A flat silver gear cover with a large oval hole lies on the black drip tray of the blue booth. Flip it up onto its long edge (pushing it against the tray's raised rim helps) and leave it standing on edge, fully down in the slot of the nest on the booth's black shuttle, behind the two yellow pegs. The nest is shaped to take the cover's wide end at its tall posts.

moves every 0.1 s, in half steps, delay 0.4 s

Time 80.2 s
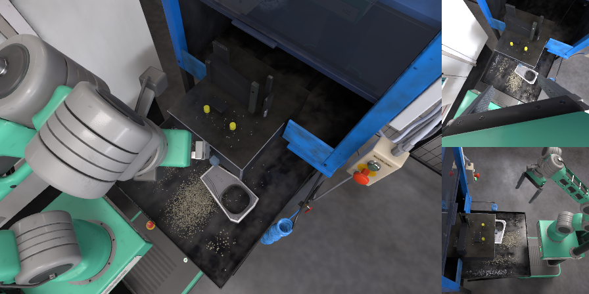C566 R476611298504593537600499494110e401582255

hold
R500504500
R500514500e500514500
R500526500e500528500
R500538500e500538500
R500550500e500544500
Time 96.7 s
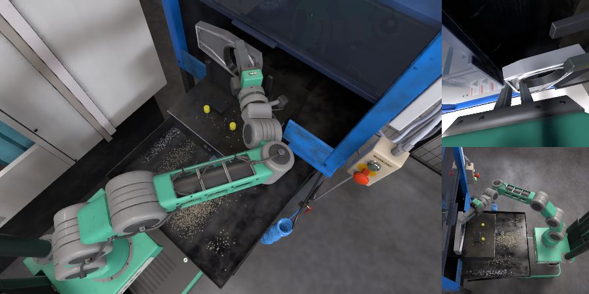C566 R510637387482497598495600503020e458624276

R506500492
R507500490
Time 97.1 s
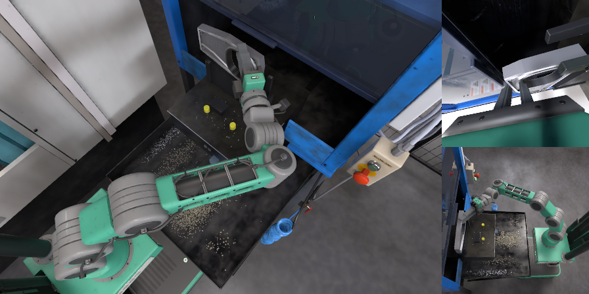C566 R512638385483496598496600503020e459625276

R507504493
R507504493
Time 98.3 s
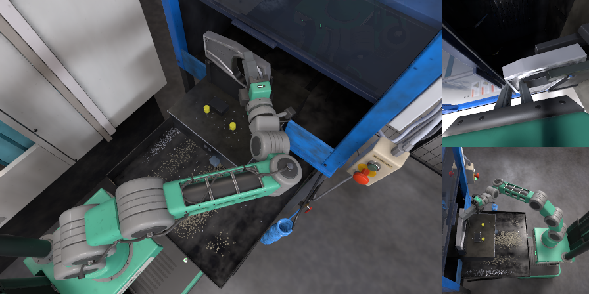C566 R516642382484496599496600503019e461628274

R498506499
R498506499e500508500
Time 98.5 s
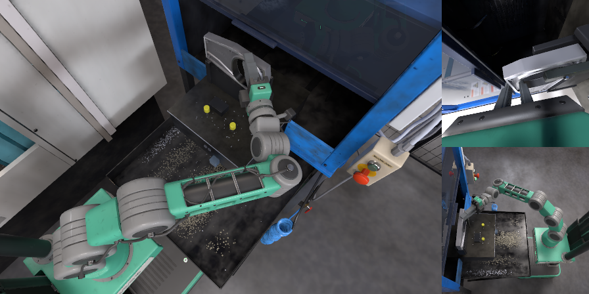C566 R516643381484496599496600503019e462628274

R498508499
R500498500502500501500
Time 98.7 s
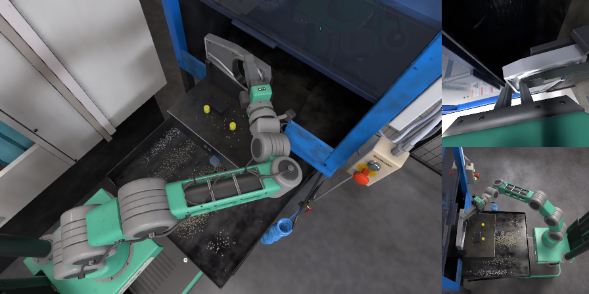C566 R516644381484496599496600503019e462628274

R500498500499500502500
hold
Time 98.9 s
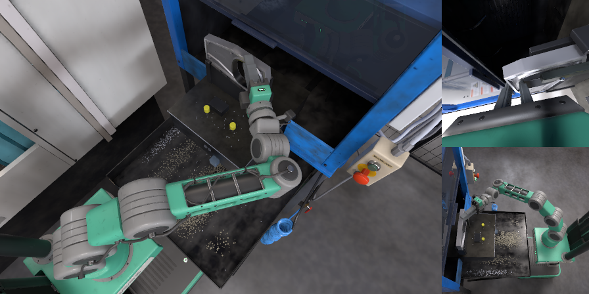C566 R516644381484495599496600504019e462629274

hold
hold
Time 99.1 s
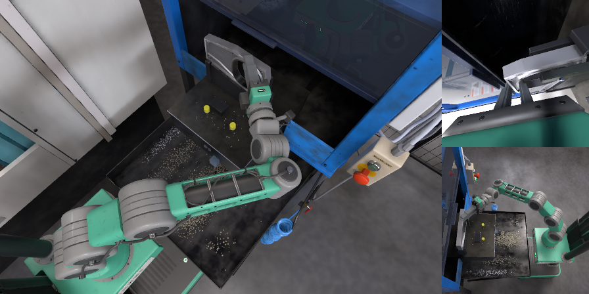C566 R516644381484495599496600504019e462629274

hold
R498500499499500502523
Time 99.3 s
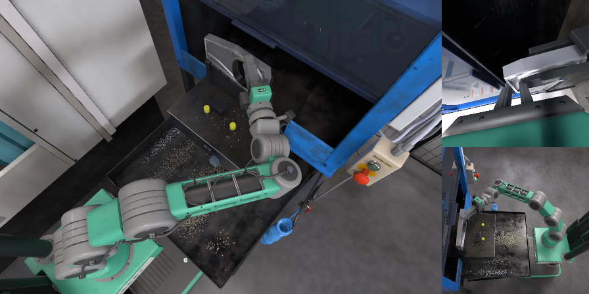C566 R516644381484496599496600504019e462629274

hold
hold
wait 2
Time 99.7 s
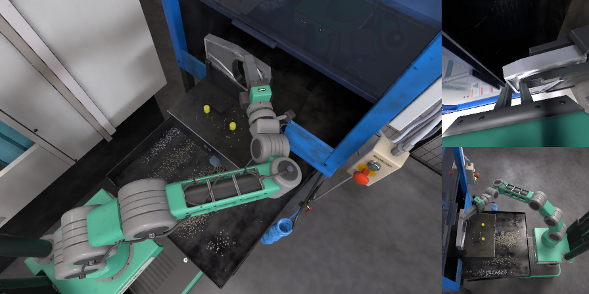C566 R516644381484496599496600503019e462629274

hold
hold
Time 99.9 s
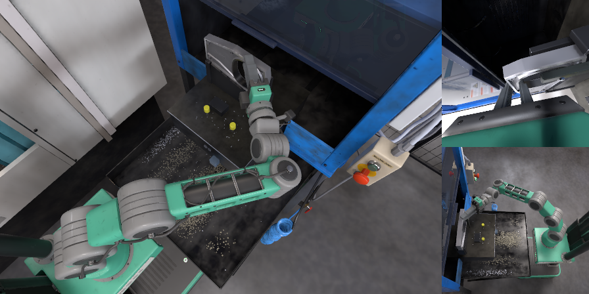C566 R516644381484496599496600503019e462629274

hold
hold
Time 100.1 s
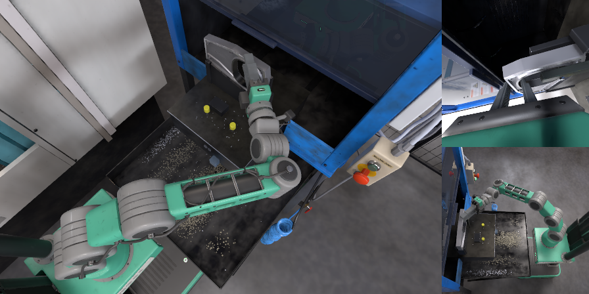C566 R516644381484496599495600503038e461629274

hold
hold
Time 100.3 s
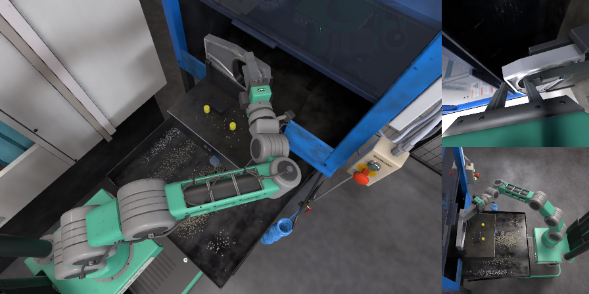C566 R516644381484496599495600503042e462629274

Re492556497
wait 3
Re486614495
Re486618495
hold
R497500486
R492500470498502499500
R491500474
hold
hold
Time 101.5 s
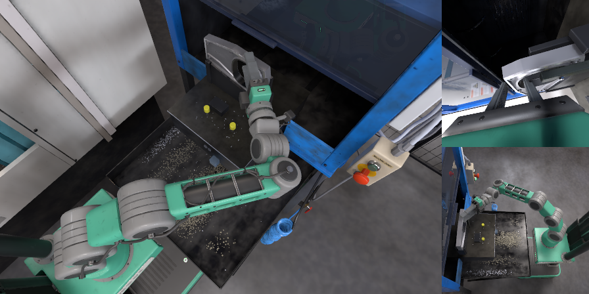C566 R516644381484496599495600503042e462629274

hold
hold
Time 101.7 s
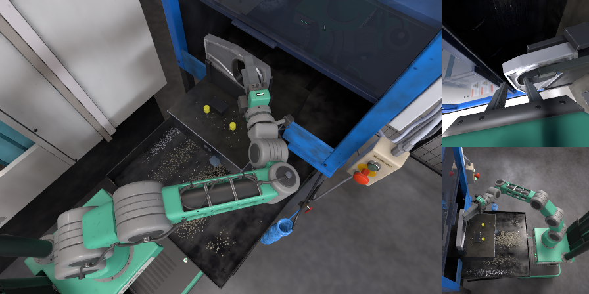C566 R515644377485497599496600503042e460627272

hold
hold
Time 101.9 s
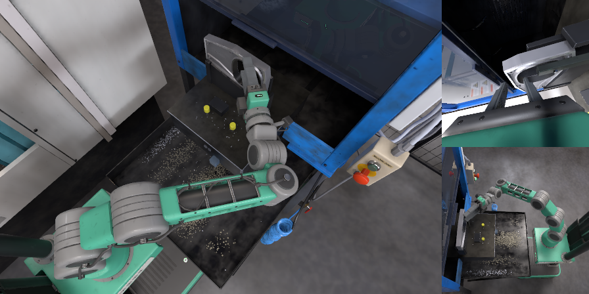C566 R515644377485497599496600502042e459626272

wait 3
R491498489500510500500
R481496475500520500500
R463494458500528500500
R456500448500534500500
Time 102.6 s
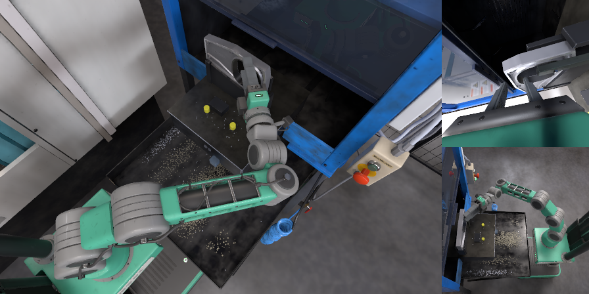C566 R515644377485497599496600502042e459627272

R447500437498538499500
R447502432497536501500
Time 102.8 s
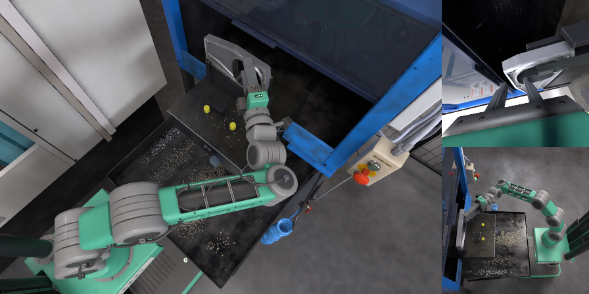C566 R515645376488497599496600502042e457624271

R455502442499528502500
R467504456499520502500
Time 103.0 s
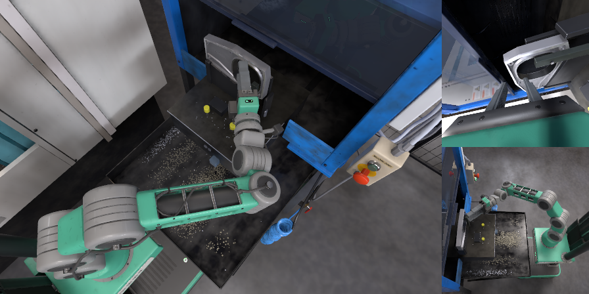C566 R510644370501496600496600504042e440614266

R484502477498510499500
R495500494498504499500
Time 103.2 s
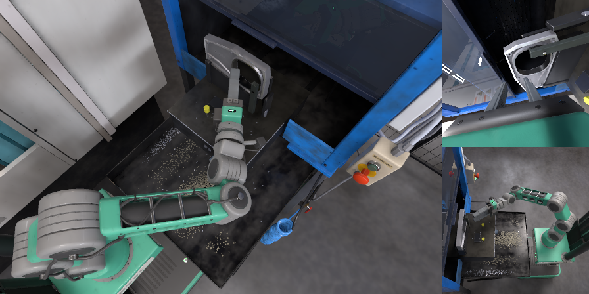C566 R505644365512496599497600504042e432610264

hold
hold
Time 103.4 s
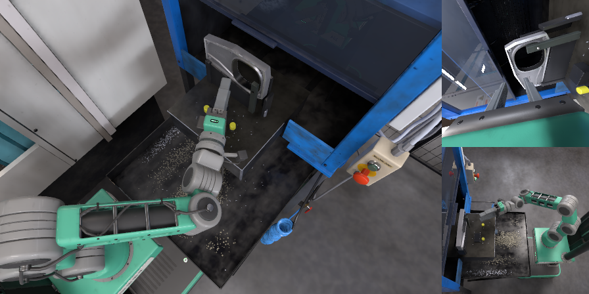C566 R499644357525497597497600504042e415607259

hold
hold
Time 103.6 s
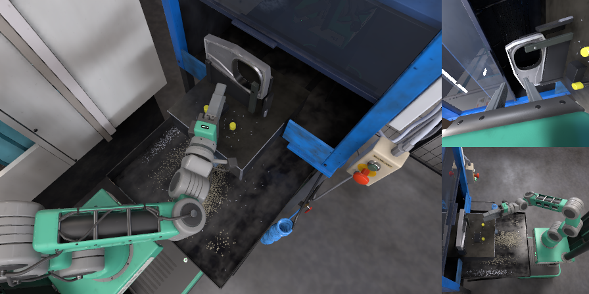C566 R498644355528497596498600504042e413606259

hold
hold
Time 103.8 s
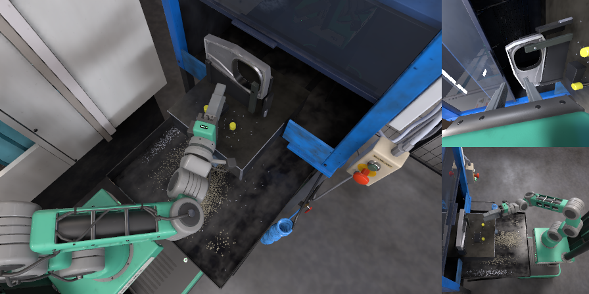C566 R498644355529497596497600504042e413606259

hold
hold
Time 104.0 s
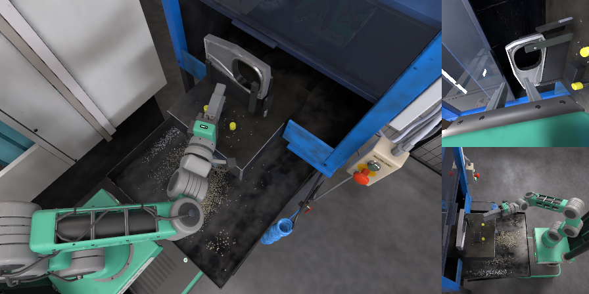C566 R498644355528497596497600504042e413606259

hold
hold
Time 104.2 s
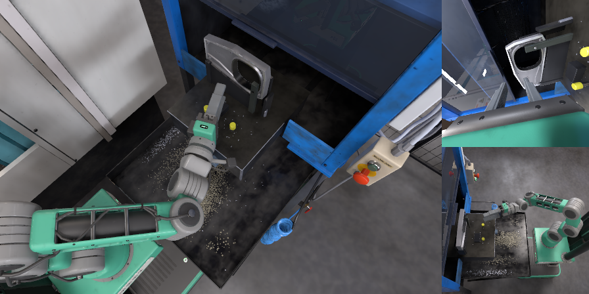C566 R498644355528497596497600504042e413606259

hold
hold
